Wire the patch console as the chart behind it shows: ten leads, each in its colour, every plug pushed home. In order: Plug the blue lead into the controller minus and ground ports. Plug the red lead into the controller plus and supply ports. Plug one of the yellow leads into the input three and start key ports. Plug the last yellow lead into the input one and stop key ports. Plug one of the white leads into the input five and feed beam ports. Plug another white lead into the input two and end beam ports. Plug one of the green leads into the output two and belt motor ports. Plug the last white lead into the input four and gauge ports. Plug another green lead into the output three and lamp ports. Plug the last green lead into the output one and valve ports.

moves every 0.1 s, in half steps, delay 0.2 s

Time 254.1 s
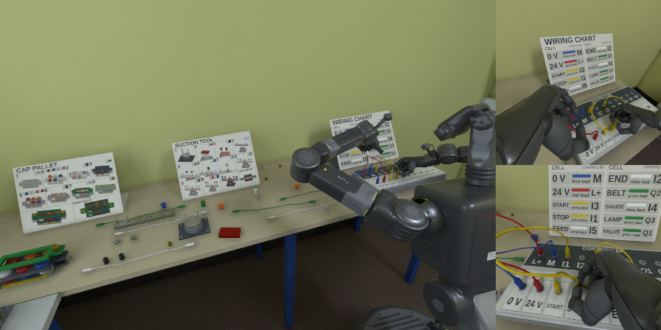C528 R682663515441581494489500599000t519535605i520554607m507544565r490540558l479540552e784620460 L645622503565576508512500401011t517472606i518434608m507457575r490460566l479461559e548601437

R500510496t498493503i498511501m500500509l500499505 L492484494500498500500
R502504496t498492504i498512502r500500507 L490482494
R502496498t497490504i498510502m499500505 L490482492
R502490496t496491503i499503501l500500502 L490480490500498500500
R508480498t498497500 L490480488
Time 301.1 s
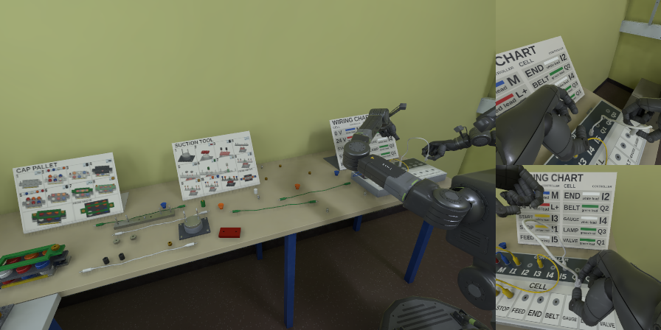C528 R720650527441581495489499599002t518534607i519556608m507545563r490543556l478542551e820615467 L687625541558580486476501403012t517472607i517434608m506456574r490459566l479461559e603609467

R418498469504500494500 L446494438498484498500e438490440
R420504471502500496500 L446490438500484498500
R426510473502500496500 L448494436500484498500
R450520482 L448496438498486498500
R476528490 L448494440498486498500
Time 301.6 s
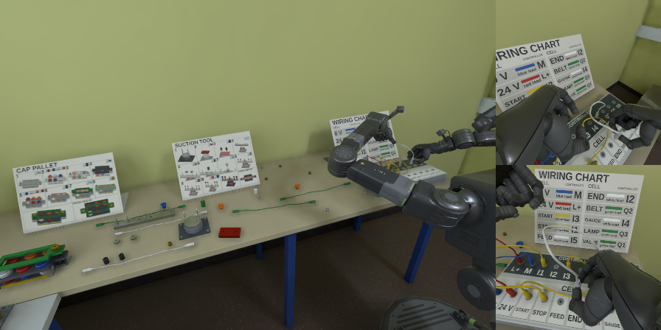C528 R698650520445583495489498599002t518534607i519556608m507545563r490543556l478542551e805610482 L673623526562578496492501400012t517472607i517434608m506456574r490459566l479461559e585607451

R496534496 L448494440498484498500
R502532498500500500500 L452494440500484498500
R502528498 L458494448500486498500
R500522498 L466496460500490498500
L482496478
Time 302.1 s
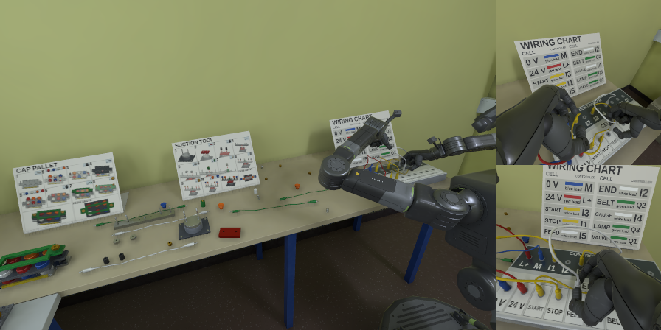C528 R691658518446584496489497599002t518534607i519556608m507545563r490543556l478542551e799613488 L659622511564577505507501400012t517472607i517434608m506456574r490459566l479461559e573609434

R502504500
L502498498
hold
Rt500504497i501494497
hold
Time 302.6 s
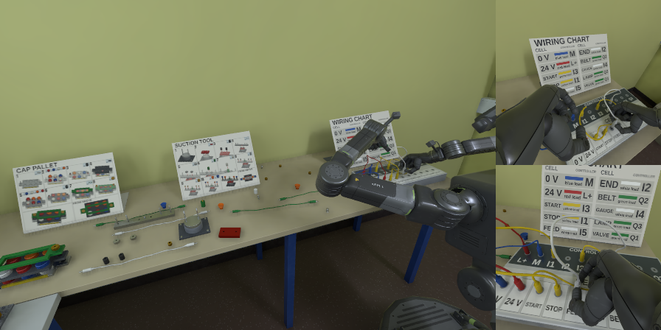C528 R691661518446584496489498599002t518534607i519556608m507545563r490543556l478542551e798615488 L654622506565576508511501401012t517472607i517434608m506456574r490459566l479461559e569610427

L502498498
hold
hold
L502498498
hold
hold
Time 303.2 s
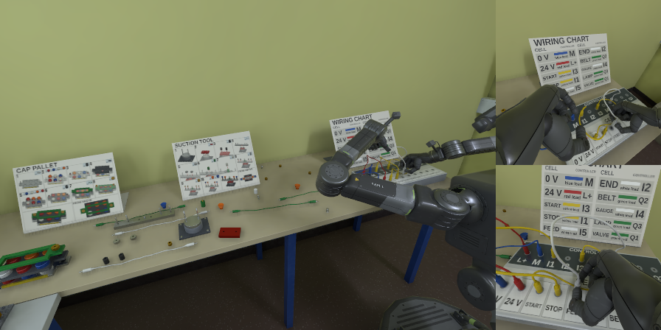C528 R691661518446584496489498599002t518534606i518556608m507545563r490543556l478542551e798615488 L654622506564576507511500401012t517472607i517434608m506456574r490459566l479461559e569610427

hold
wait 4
R502500496t500504498i501493496
R504502496502500498500t500505498i501492496
R504504496t500506497
R502504498
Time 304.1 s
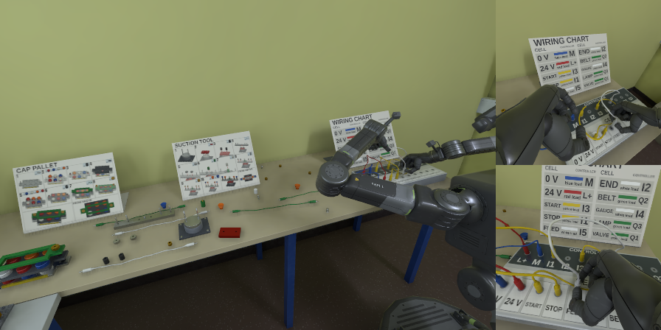C528 R691661518446584496489498599001t518534606i518556608m507545563r490543556l478542551e799615488 L654622506564576507511500401012t517472607i517434608m506456574r490459566l479461559e569610427

R500504500i502492495
R500504500
R500504498
R502504498
hold
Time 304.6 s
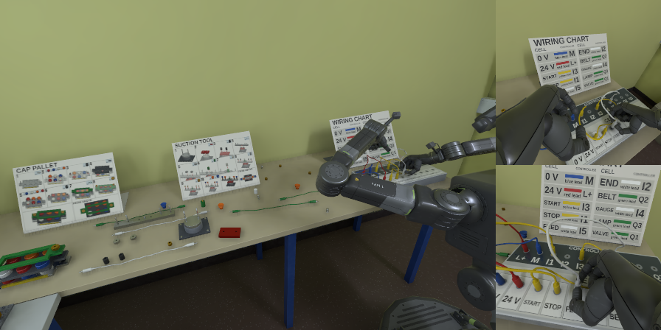C528 R691663518447585497489497599001t517534606i519556608m507545563r490543556l478542551e798616488 L654622506564576507511500401012t517472607i517434608m506456574r490459566l479461559e569610427

hold
hold
hold
hold
hold
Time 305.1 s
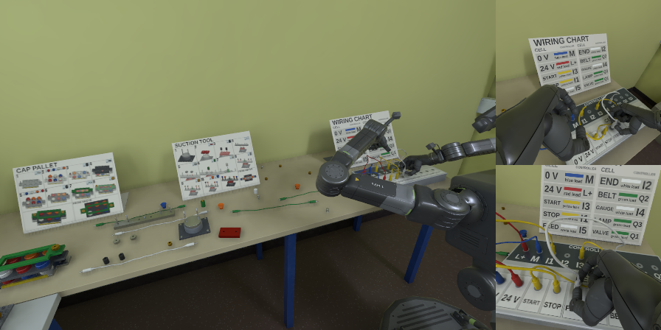C528 R691664518447585497489497599002t517534606i519556608m507545563r490543556l478542551e799616488 L654622506564576507511500401012t517472607i517434608m506456574r490459566l479461559e569610427

R500500500
hold
hold
hold
hold
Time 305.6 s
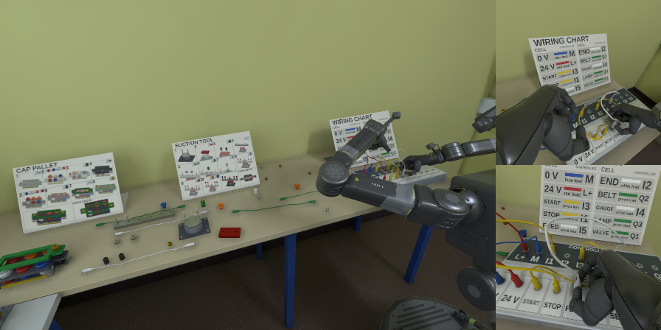C528 R691664518447585497489497599002t517534606i519556608m507545563r490543556l478542551e798616488 L654622506564576507511500401012t517472607i517434608m506456574r490459566l479461559e569610427

R502500498t501508496i501490494
R502502498i502489493
R500504498t502509495
R500504498e496498502
R500504500e500496500 Le500492500
R500506500
